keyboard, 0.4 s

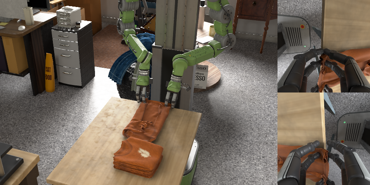R 32 1013 1649, -3 96 -29, 34 28 90, 18, tips 18 -18 146, 18 16 146, -18 15 146, -18 -17 146. L 185 1014 1593, -19 96 -23, -29 -28 -92, 0, tips 19 6 141, 18 -7 142, -18 -9 143, -18 9 143. Base. Camera 1024, 0 50 86, 100 -1 0

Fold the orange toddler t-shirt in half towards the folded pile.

R> d1 w3 x13 thumb 0 4 0 index 0 -5 -1 middle 0 -5 -1 ring 0 4 0 L> d1 r1 w3 thumb 0 2 2 index 0 -4 3 middle 0 -4 3 ring 0 5 3
